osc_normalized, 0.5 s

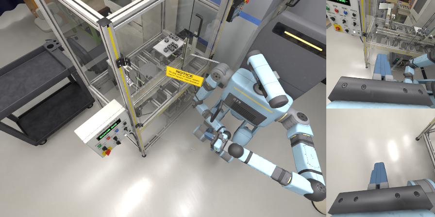R 355 19 752, 68 -6 -73, -8 -100 0, 0. L 526 -71 1276, 5 -94 -33, -100 -5 0, 0. Camera 972 -36 2255, -36 -31 -88, -68 74 2

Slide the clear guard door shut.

[0.000, 0.000, 0.000, 0.000, 0.000, 0.000, 1.00, -0.259, -0.116, 0.000, 0.055, -0.006, -0.084, 1.00]
